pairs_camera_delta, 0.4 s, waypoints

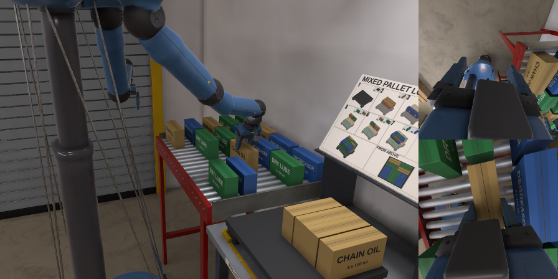R 159 27 1650, -18 70 69, 93 -12 35, 55. L -437 -172 1936, -1 94 34, 99 -4 13, 94. Base. Camera 687, 1 -94 -34

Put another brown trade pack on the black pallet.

R: position x=+5 y=-52 z=-33 rotation rx=+0.8 ry=+3.0 rz=+0.3 grip=-10 | L: position x=+0 y=+0 z=+0 | base forward=+0 left=+0 turn_left=+0.0
